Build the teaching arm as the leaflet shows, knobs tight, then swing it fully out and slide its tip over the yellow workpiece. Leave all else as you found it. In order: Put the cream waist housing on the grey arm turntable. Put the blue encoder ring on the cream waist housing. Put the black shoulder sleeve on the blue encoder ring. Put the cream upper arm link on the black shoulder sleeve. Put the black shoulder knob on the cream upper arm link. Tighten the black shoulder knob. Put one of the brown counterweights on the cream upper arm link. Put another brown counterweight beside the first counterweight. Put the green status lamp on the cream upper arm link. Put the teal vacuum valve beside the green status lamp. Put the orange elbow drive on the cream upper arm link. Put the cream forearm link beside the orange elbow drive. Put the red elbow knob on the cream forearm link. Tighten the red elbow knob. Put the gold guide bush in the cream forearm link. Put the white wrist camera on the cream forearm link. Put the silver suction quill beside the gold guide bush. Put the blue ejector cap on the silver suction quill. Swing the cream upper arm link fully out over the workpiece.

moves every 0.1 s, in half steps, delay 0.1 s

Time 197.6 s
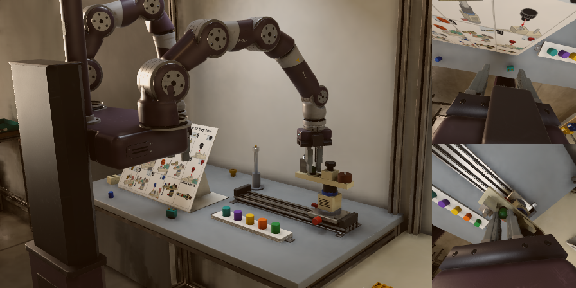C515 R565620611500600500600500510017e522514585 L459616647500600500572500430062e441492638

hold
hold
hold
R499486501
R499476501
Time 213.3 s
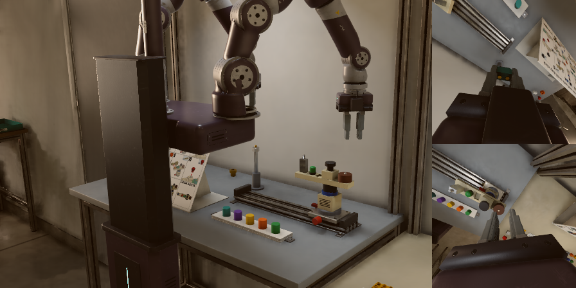C515 R592592598500600501600500490025e550480587 L520582660499600500403499524031e475473651

R498496407499536499500 L600528517501462496500
R497498408499534499500 L598530502501462496500
R497502411497532500500 L596532484500460497500
R498502421497526500500 L588536458501460499500
R499498431497518500500 L576536434500460497500
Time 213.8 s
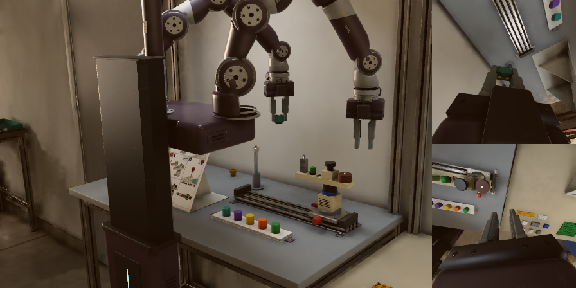C515 R592593573500600501591500458025e550480574 L548590662499600500401499488031e496488653

R498496441497514500500 L555532413500460497500
R496496453499510501500 L533530403500460497500
R496496473 L526526401500462497500
L528524403499466499500
R497498500499500499500 L526526404499468499500
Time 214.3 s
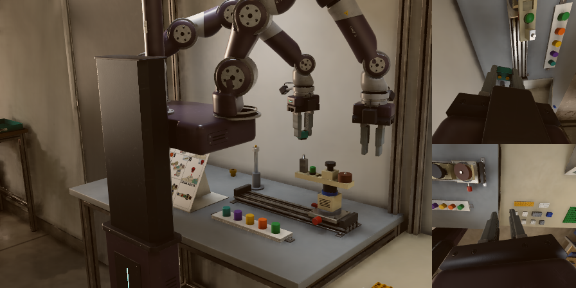C515 R593593558500600501585501447025e551480567 L563599639499600501412500452031e506501641

L524530407499470499500
L519532414499476499500
L515534424500482497500
L510536445499488496500
L505538465497492497500
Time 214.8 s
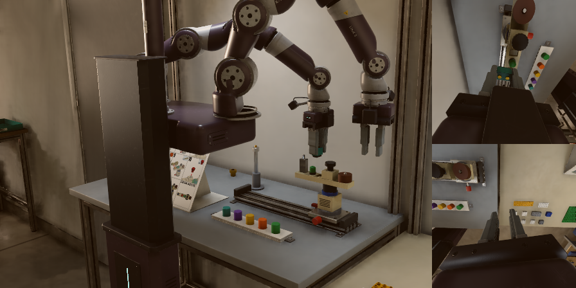C515 R593593558500600500585500447025e550480568 L570608615499600501427500432031e512515627

L500534483
L499524493
L497512497500500500500
hold
hold
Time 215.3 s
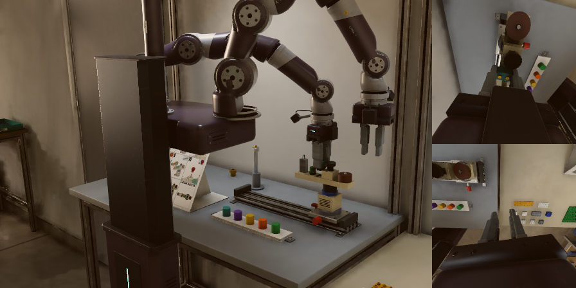C515 R593593559500600500585500447025e550480568 L571616610500600500430500429031e513522625

hold
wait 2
R497498503 L496498501
hold
L496498501
hold
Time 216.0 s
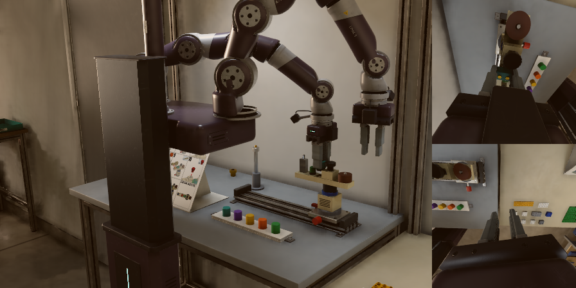C515 R593593559500600500585500447025e550480568 L571616610500600500430500429031e513522625

hold
L492506494500498500500
L487514490500494500500
L489518491
L493518493
L496516496
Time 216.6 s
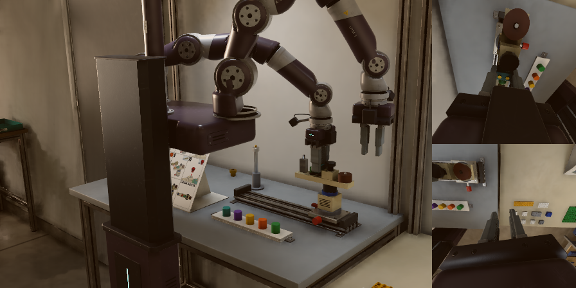C515 R593593559500600500585500447025e550480568 L569619609500600500432500427031e513523624

L497516497
L496516499
hold
L496508499
hold
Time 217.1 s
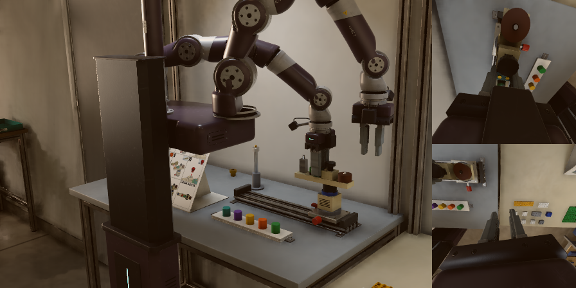C515 R593593559500600500585500447025e551480568 L569621608500600500432500427031e513525623

hold
L496512499
L494514500
L494516500
hold
R500498500 L493510501
L494504503
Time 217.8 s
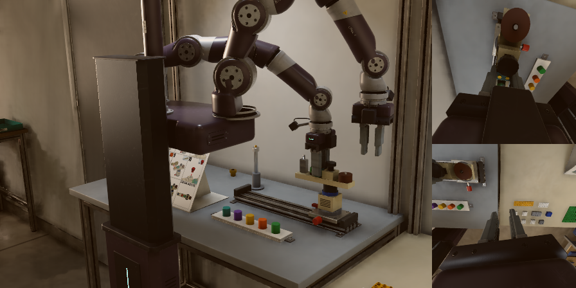C515 R592593559500600500585500447025e551480568 L570621608501600500431500427031e513526623

L494500503
L493496501500498500500
hold
hold
hold
hold
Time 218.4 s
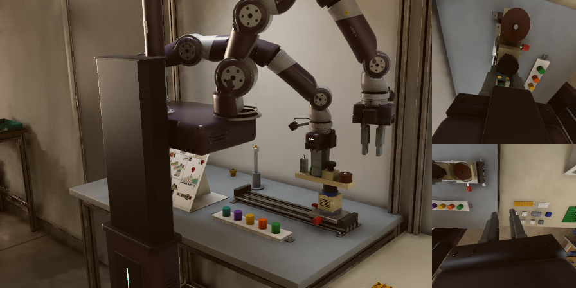C515 R593593559500600500585500447025e550480568 L570621608500600500432500427031e513525623

L496504501
L494510500
L494514500
hold
L494508500
L494502500500500500514
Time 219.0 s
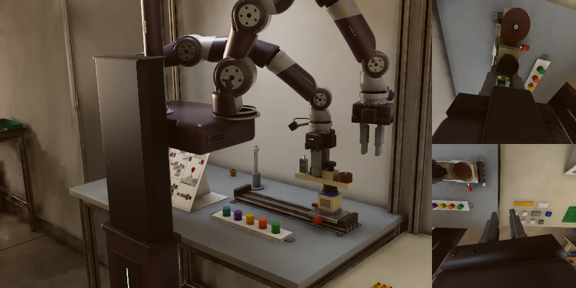C515 R593593559500600500585500447025e551480568 L570621608501600500432500427031e513526623

L494502500500500500511
hold
hold
L496490501500500500500
L493464504500498500500
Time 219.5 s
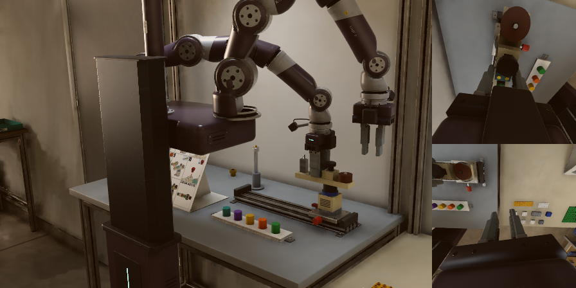C515 R593593559500600500585500447025e550480568 L569622608500600500432500427042e513525623

L486438511500492500500
L462440532500480500500
L436456557500472500500
L423476573500466500500
L419494580500460503506
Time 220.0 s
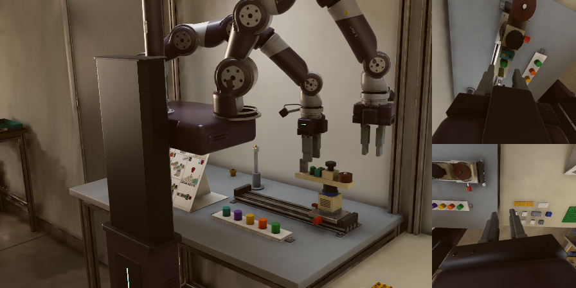C515 R593593559500600500585500447025e550480568 L562610615501600500442501418042e508509627

L419502583500456503500
L420504581501454501500
L421502580501452501500
L419502580500448503500
L417504578500446503500
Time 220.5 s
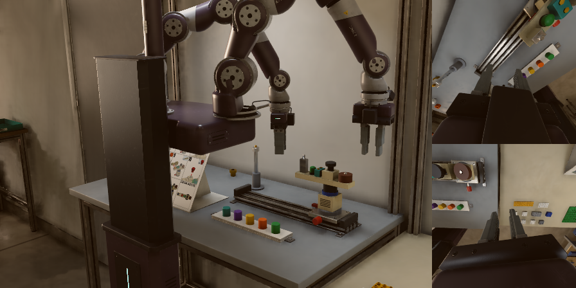C515 R593593559500600500585500447025e551480568 L541610637501600500481500402048e500495640

L416506577501444501505
L419502577501442501500
L420498578501440501500
L416500577501438501500
L414504576501438501500
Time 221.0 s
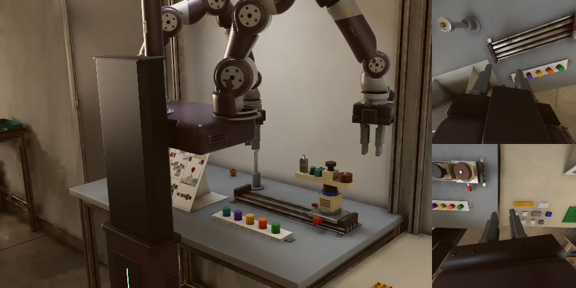C515 R593593559500600500585500447025e551480568 L519611658501600499534499406053e491489654

Re500502500 L417504576501436501500e474492559
L420504576501434501505
L423500581501434501500
L423494587501434501500
L424492588500432503500
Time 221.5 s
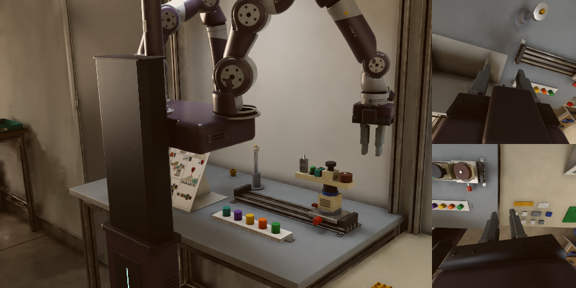C515 R593593559500600500585500447025e551481568 L498612680501600500582499443058e482487670

L431496590501432501500
L435498594501432501500
L437500598501432501500
L437502601501434501505
L437504598501434501500
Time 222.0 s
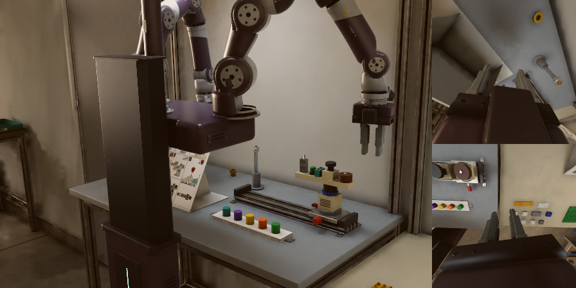C515 R593593559500600500585500447025e551481567 L480611705501600499600499504058e467487687

L438502597503434503500
L438500594503436503497
L438498591501438501500
L438500589501438501500
L438500591501440501500
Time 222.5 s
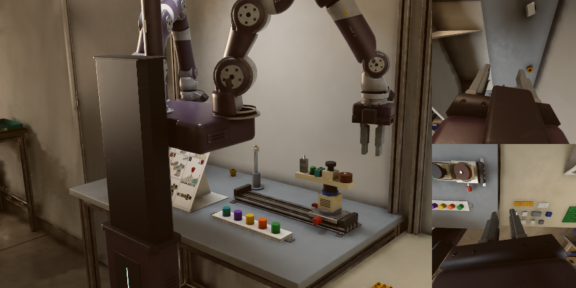C515 R593593559500600500585500447025e551481567 L464611731501600499579500561060e454492700

L437502593501442501500
L438504591501444501500
L438510589501446501500
L438528583503450503500
L443548576503452503500
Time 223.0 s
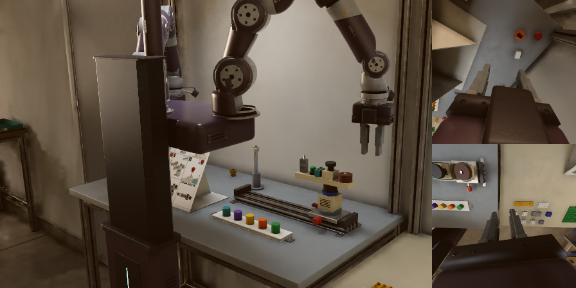C515 R593593559500600500585500447025e551481568 L447613756501600499536501593060e443503711

L458572560503454500500
L476590544503458500500
L488594523503462500500
L494590506503468500500
L499578499504474501500
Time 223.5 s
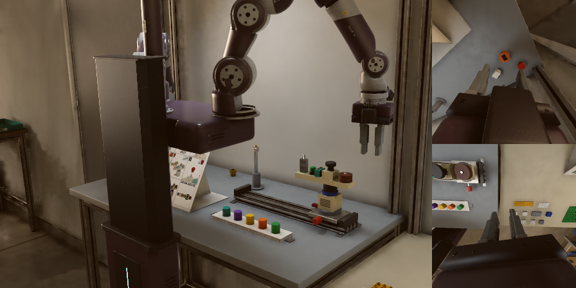C515 R593593559500600500585500447025e551481567 L438633770501600498495502600060e438527720

L501566499504480501500
L501552499503488500500
L499538499
L497520497500498500500
hold
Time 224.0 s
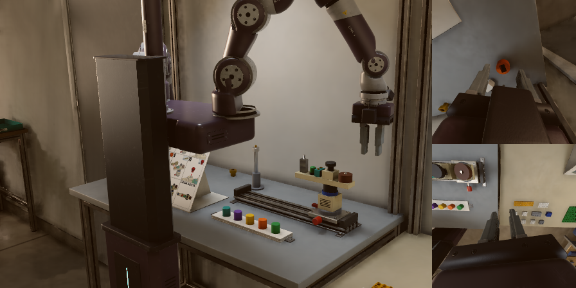C515 R593593559500600500585500447025e551481567 L438650770500600500480500598060e438543722

hold
L500498500
hold
hold
hold
hold
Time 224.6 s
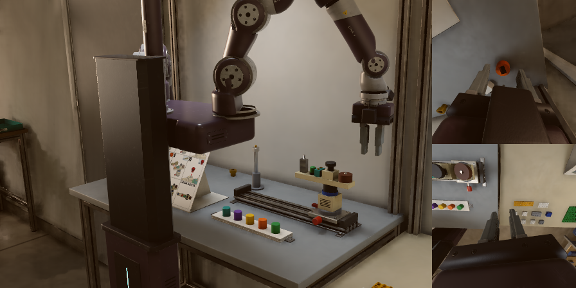C515 R593593559500600500585500447025e551481567 L438651770500600499479501598060e438544722

L500498497
L501498496
hold
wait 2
L507516499500498500496
L514532497
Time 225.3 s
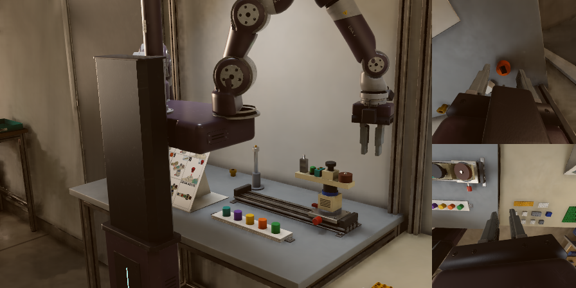C515 R593593559500600500585500447025e551481567 L439651770500600500479501598060e438544722

L509532497
L501524499503498500500
L499514499
L499506496500500500500
hold
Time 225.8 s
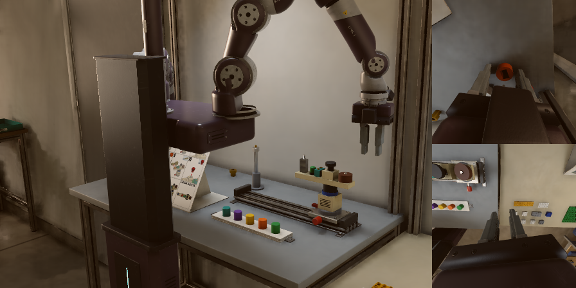C515 R593593559500600500585500447025e551481567 L440658770500600500477500597056e439551721

hold
L500498500500500500460
L499498499500500500460
L499498499501500499460
L499498499501500499490
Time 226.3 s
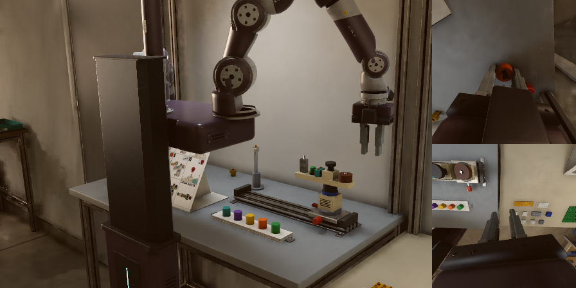C515 R593593559500600500585500447025e551481567 L440659770500600500478500597035e439552721

L499498499500500500490
L499498499500500500490
L501492499
L501476499
L499460499
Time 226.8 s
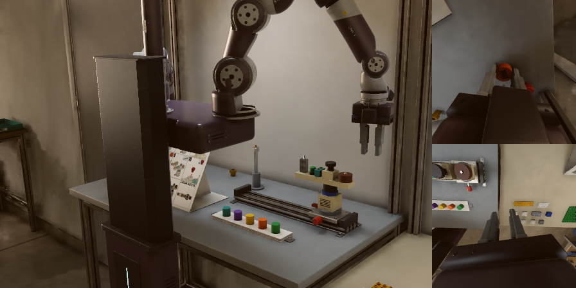C515 R593593559500600500585500447025e551481567 L441658770501600500478500597035e439551721

L497458500
L497466500
L499480499
L499492499
hold
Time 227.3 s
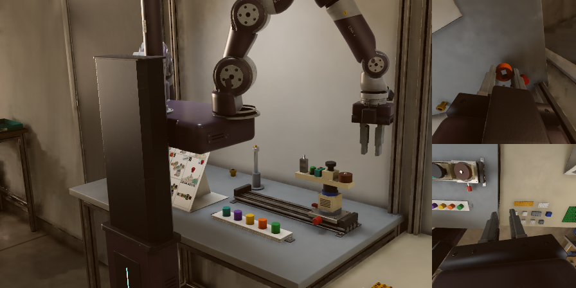C515 R593593559500600500585500447025e551481567 L440650770501600500478500597035e439542721

hold
L511470483500504500500
L526444463500508500500
L544440442499512501500
L559448426499516501500
L569458421499518499500
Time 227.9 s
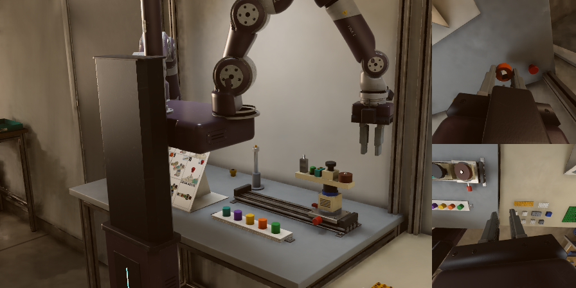C515 R592593559500600500585500447025e551481567 L448640761500600501485499599035e443529720

L570468420499520499500
L566472419497520500500
L562472414497522500500
L560474413497524500500
L560474416499524499500
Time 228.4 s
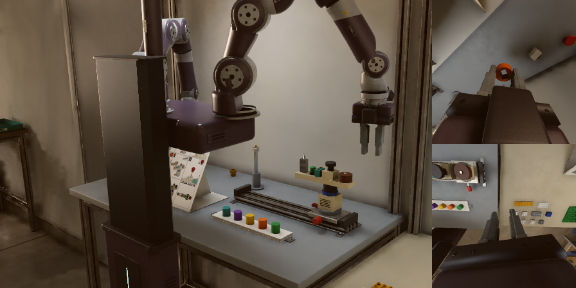C515 R593593559500600500585500447025e551481568 L466632739500600501505499600035e456512711

L562472417499524499500
L563472416497526500500
L566474413497528500500
L567474412499528499500
L566474410499528499500
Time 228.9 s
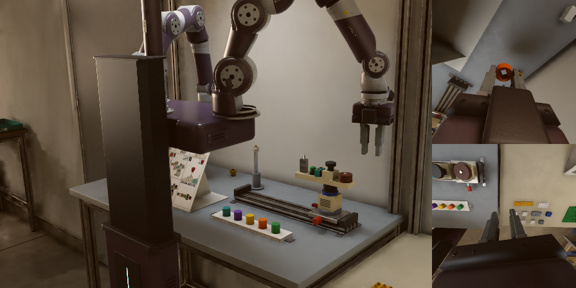C515 R593593559500600500585500447025e551481568 L484625716499600501529499596035e471502698

L564474412499528499500
L563468410497528500500
Re500502500 L562464409497530500500e542468434
L562466411497530497500
L564470414497528497500
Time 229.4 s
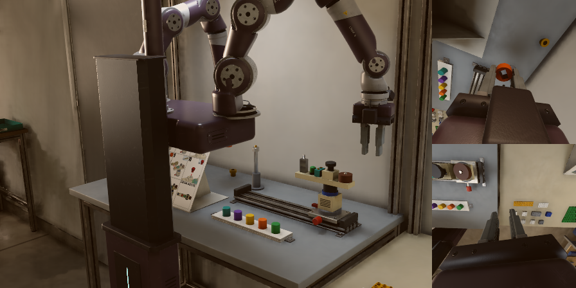C515 R593593559500600500585500447025e550481568 L502616692499600501554499584035e483494680

L566472419497528500500
L567470420497528500500
L563470419499528499500
L559472417499528499500
L562472414499526499500
